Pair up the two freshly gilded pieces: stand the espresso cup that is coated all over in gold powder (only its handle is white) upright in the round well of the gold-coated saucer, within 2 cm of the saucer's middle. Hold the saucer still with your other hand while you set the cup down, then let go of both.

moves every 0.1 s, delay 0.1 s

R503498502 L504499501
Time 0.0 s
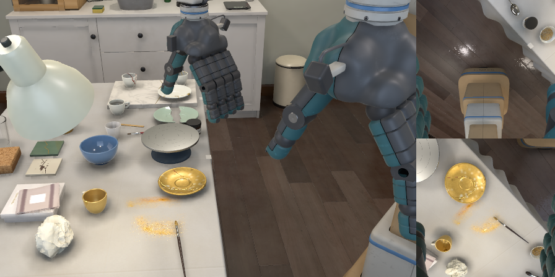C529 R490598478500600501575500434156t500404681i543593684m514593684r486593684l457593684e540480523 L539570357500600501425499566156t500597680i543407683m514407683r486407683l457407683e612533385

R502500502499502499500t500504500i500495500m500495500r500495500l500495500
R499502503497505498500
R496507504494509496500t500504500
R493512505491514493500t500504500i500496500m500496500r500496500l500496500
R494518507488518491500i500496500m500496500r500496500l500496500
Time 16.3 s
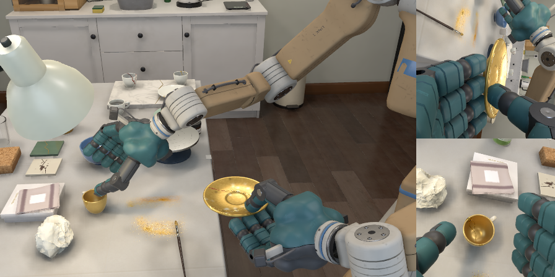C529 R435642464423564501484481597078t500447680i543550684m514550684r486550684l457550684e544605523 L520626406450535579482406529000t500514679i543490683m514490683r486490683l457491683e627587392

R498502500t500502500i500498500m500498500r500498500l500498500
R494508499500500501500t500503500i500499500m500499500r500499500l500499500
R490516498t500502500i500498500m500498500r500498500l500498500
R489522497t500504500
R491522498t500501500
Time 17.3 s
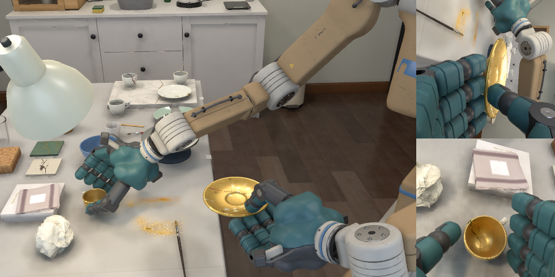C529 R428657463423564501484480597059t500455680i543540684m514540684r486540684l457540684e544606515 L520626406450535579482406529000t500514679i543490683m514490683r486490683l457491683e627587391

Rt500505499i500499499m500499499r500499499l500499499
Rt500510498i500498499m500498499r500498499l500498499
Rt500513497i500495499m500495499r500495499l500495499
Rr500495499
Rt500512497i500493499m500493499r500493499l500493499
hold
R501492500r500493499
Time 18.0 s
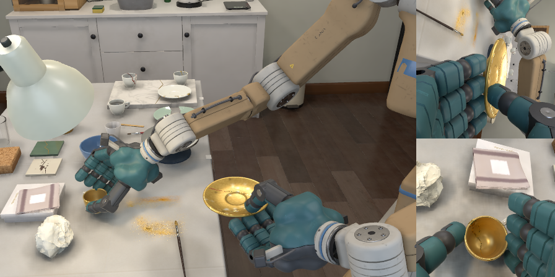C529 R428658463423564501484480597051t500461680i543538683m514538683r486538683l457538683e544606515 L520626406450535579482406529000t500514679i543490683m514490683r486490683l457491683e627587391

R501485500
R502478501 Lt500481491
R502475501
R501477501
R501482500
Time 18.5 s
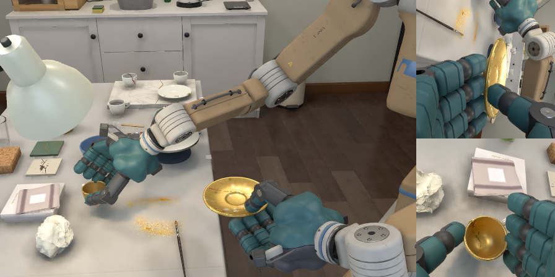C529 R428650463423564500484480597051t500461680i543537683m514537683r486537683l457537683e543605517 L520626406450535579482406529000t500514679i543490683m514490683r486490683l457491683e627587391

R502490500
hold
hold
R506494498500497500500
R511490495500493500500
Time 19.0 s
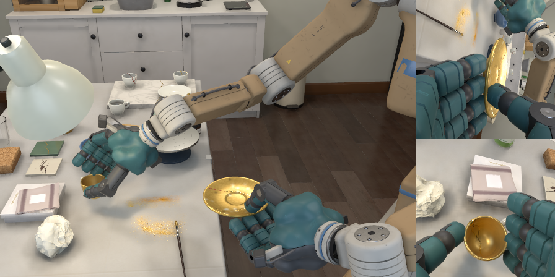C529 R428646463423564501484480597051t500461680i543537683m514537683r486537683l457537683e542604518 L520626406450535579482406529000t500514679i543490683m514490683r486490683l457491683e627587391

R519485492500488500500 L505496502
R526482488500484500500
R532475485500479500500
R537471482500476500500
R540468480500474500500
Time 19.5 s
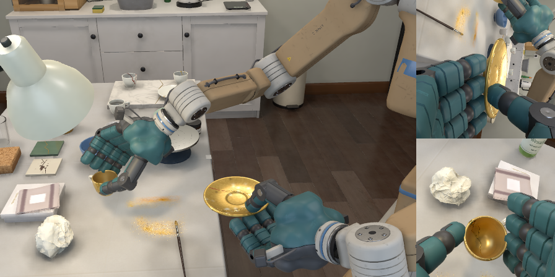C529 R439639457425564482461480590051t500461680i543537683m514537683r486537683l457537683e545604531 L520626406450534579482406529000t500514679i543490683m514490683r486490683l457491683e627587391

R542467479500473499500
R543466479499473499500
R545465479499473499500
R546466479500473499500
R546468479500473499500
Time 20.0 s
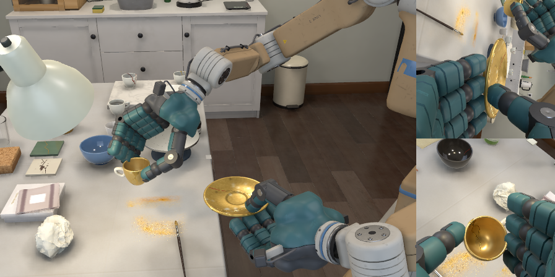C529 R462622445441563450424480562051t500461680i543537683m514537683r486537683l457537683e543592549 L520626406450534579482406529000t500514679i543490683m514490683r486490683l457491683e627587391

R546470479500473499500
R547473479500473499500
R548476479499473499500
R548479479499473499500
R549484479500473499500
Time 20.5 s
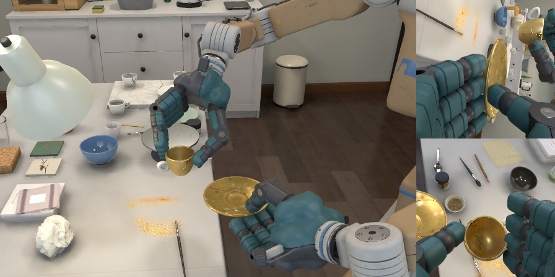C529 R487608434472564429404480520051t500461680i543537683m514537683r486537683l457537683e538578556 L520626406450534579482406529000t500514679i543490683m514490683r486490683l457491683e627587391

R548490480500474499500
R542497481499477499500
R534502482499482500500
R522507485500489500500 Lm500511495r500511495
R510509489
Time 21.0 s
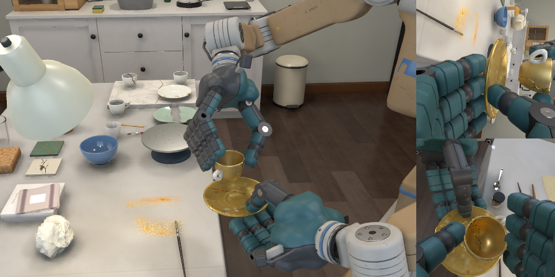C529 R510606423504564423404480478051t500461680i543537683m514537683r486537683l457537683e537585548 L520626406450535579482406529000t500514679i543490683m514490683r486490683l457491683e627587391

R504506495500499499500
hold
hold
hold
R501504500
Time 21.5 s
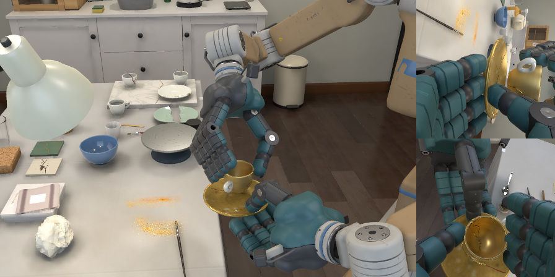C529 R512609420507564424405481475051t500461680i543537683m514537683r486537683l457537683e539591543 L520626406450535579482406529000t500514679i543491683m514491683r486491683l457491683e627587391

R500511501
R500513501
R501511501
R502508501
R502506501
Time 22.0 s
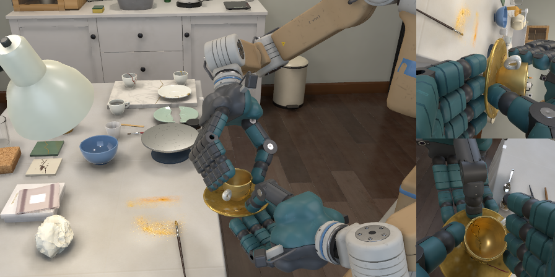C529 R512615420507564424405481475051t500461680i543537683m514537683r486537683l457537683e542595542 L520626406450535579482406529000t500514679i543491683m514491683r486491683l457491683e627587391

hold
hold
hold
R501499500t500506499i500497499m500497499r500497499l500497499 L504496502502500501500
Rt500501500i500499500m500499500r500499500l500499500 L504497502503500502500
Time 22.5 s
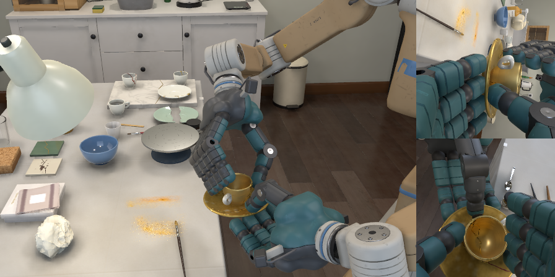C529 R512617420507564424405481475051t500461680i543537683m514537683r486537683l457537683e543596542 L520626406450535579481406529000t500514679i543491683m514491683r486491683l457491683e627587391

Rt500499500i500501500m500501500r500501500l500501500 L504497501503500503500
R501497500 L504496501503500503500
R502493501t500499500i500501500m500501500r500502500l500501500 L504496502503500502500
R502489501t500499500i500502500m500502500r500502500l500502500 L504496502503500501500
R501485500503498501500t500492500i500508500m500507500r500509500l500507500
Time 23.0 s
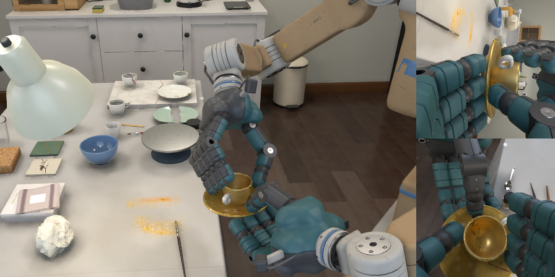C529 R512616420507564424405481475054t500459680i543538683m514538683r486539683l457538683e542596542 L520626406449529581485404525000t500515679i543491683m514491683r486491683l457491683e626585390

R501482499508496502500t500484500i500513500m500513500r500516500l500513500
R502484498512495503500t500479500i500517500m500517500r500521500l500517500
R502487497514494504500t500479500i500519500m500519500r500520500l500519500
R503490496515493504500t500480500i500519500m500519500r500519500l500519500
R504492495516493504500t500480500i500518500m500518500r500518500l500518500
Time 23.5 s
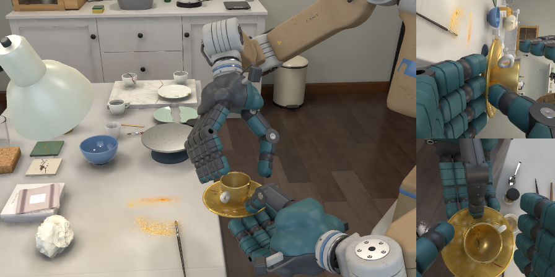C529 R512609419509575435408481465088t500442680i543556684m514556684r486556684l457556684e535593532 L520626405449528581485404524000t500515679i543491683m514491683r486491683l457491683e625583389

R505495494516493503500t500481500i500518500m500518500r500518500l500518500
R505499493516493503500t500483500i500515500m500515500r500515500l500515500
R506502493513495503500t500488500
R506503493509496503500
R505502497505498501500
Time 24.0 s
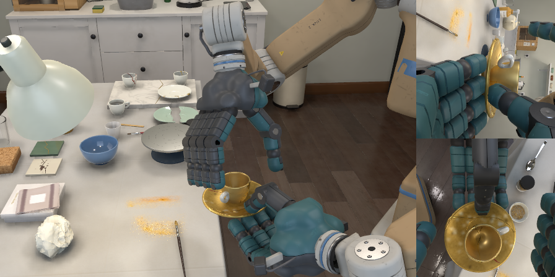C529 R513609416511590458414488451136t500418680i543580684m514580684r486580684l457580684e534596506 L520626405449528581485404524000t500515679i543491683m514491683r486491683l457491683e625583390

hold
hold
hold
hold
hold
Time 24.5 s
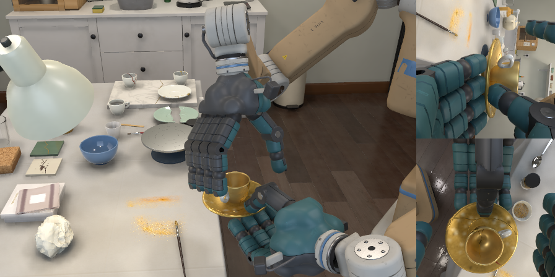C529 R514610416511592463415489449141t500415680i543582684m514582684r486582684l457582684e535597502 L520626406449528581485404524000t500515679i543491683m514491683r486491683l457491683e625583390

R501503499t500501500i500499500m500499500r500499500l500499500
R501509500499500500500
R501516500498500499500
R501520500497500498500
R501519500497500499500
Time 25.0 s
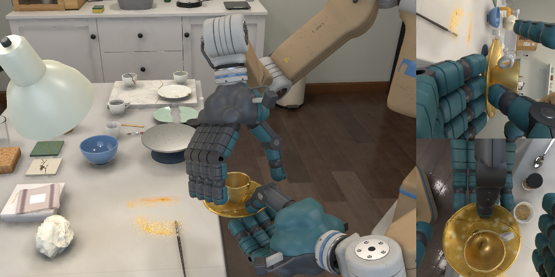C529 R514616415512591461415490449140t500416680i543581684m514581684r486581684l457581684e536599503 L520626405449528581485404524000t500515679i543491683m514491683r486491683l457491683e625583390

R501516500498500500500t500502500i500498500m500498500r500498500l500498500
R501512500t500508500i500492500m500492500r500492500l500492500
R502508500t500512500i500489500m500489500r500489500l500489500
R502503500t500511500i500489500m500489500r500489500l500489500
Rt500504500i500501500m500501500r500501500l500501500
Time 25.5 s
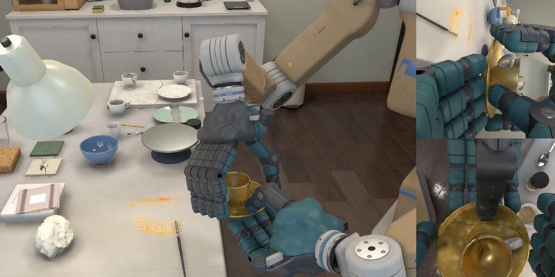C529 R514623415513590459415489449124t500423681i543573684m514573684r486573684l457573684e540603506 L520626405449528581485404524000t500515679i543491683m514491683r486491683l457491683e625583390

Ri500501500m500501500r500501500l500501500
R501498501t500508502i500499501m500499501r500499501l500499501
Rt500513503i500495501m500495501r500495501l500494501
Rt500512502
Rt500513501i500494500m500494500r500494500l500493500
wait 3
Lt500486494i500507498m500508497r500508497l500507498
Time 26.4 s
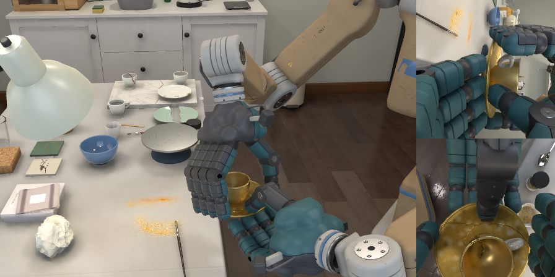C529 R514624415513590459415489449120t500426681i543572684m514572684r486572684l457572684e541603506 L520626406449528581485404524000t500515679i543491683m514491683r486491683l457491683e625583390

Lt500495498i500502499m500503499r500503499l500502499
Lt500501500i500499500m500499500r500499500l500499500
Lt500501500i500499500m500499500r500499500l500499500
Lt500501500i500498500m500498500r500498500l500498500
Lt500502500i500498500m500498500r500498500l500498500
R502497500500500500500 L506496503t500503500i500497500m500496500r500496500l500497500
Lt500503499
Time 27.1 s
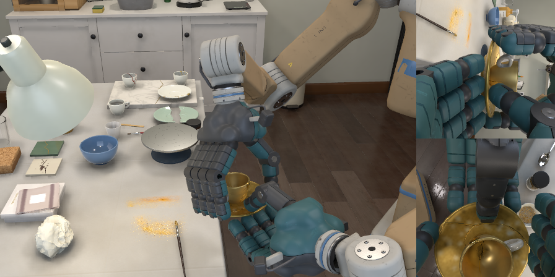C529 R514624415513590459415489449120t500426681i543572684m514572684r486572684l457572684e541603506 L520626405449528581485404523004t500517680i543488683m514488683r486488683l457488683e625583390

Lt500501500
Lt500501500i500497500m500497500r500497500l500497500
L506496501t500502500i500496500m500495500r500495500l500496500
L508495497t500508500i500490500m500490500r500490500l500490500
R501498502 L511493492t500514500i500486500m500486500r500486500l500486500
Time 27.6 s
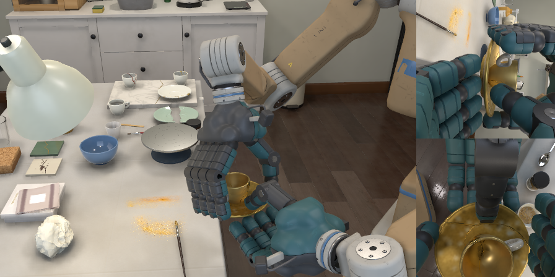C529 R514624415513590459415489449120t500426681i543572684m514572684r486572684l457572684e541603506 L520626405449528581485404523011t500520680i543483683m514483683r486483683l457483683e625584390

R499500506500501500500 L516491485t500518501i500483500m500483500r500483500l500483500
R496503512500503500500 L520489479t500520500i500482500m500482500r500482500l500482500
R492506520501505500500 L522488474t500521500i500481500m500481500r500481500l500481500
R488509526501507500500 L523489473t500522500i500481500m500481500r500481500l500481500
R484513535501508501500 L522489473t500522500i500480500m500480500r500480500l500480500
